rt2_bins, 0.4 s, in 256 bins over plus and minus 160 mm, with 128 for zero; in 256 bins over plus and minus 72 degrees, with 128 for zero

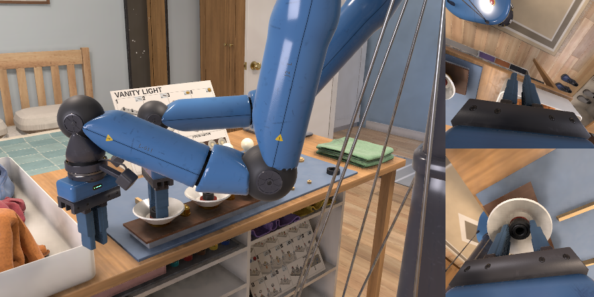R 457 181 874, 0 0 -100, 89 -45 0, 42. L 370 420 932, 0 0 -100, 0 100 0, 14. Base. Camera -226 811 1319, 58 -75 -31, -79 -61 0

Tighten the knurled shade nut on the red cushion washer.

0 128 128 127 128 128 128 101 128 128 128 128 128 128 216 128 128 128
